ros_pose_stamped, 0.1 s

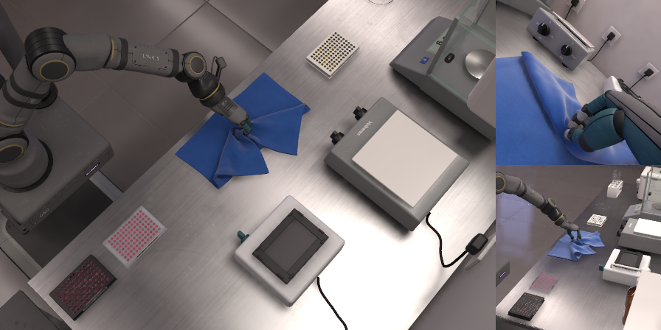R 398 431 924, 18 10 -98, 98 -1 18, 0, tips 15 33 104, 18 45 105, 7 46 105. Camera 862 -77 2295, -26 30 -92, 74 67 1
pose: {position: {x: 0.3980, y: 0.4307, z: 0.9235}, orientation: {x: 0.705, y: 0.702, z: 0.099, w: 0.026}}
gripper: {position: 0.0000}
thumb: {thumb_x: 0.0155, thumb_y: 0.0333, thumb_z: 0.1037}
index: {index_x: 0.0184, index_y: 0.0452, index_z: 0.1052}
middle: {middle_x: 0.0072, middle_y: 0.0461, middle_z: 0.1049}

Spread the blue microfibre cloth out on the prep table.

pose: {position: {x: 0.3980, y: 0.4307, z: 0.9230}, orientation: {x: 0.705, y: 0.702, z: 0.099, w: 0.026}}
thumb: {thumb_x: 0.0135, thumb_y: 0.0363, thumb_z: 0.1007}
index: {index_x: 0.0174, index_y: 0.0472, index_z: 0.1032}
middle: {middle_x: 0.0042, middle_y: 0.0511, middle_z: 0.1039}
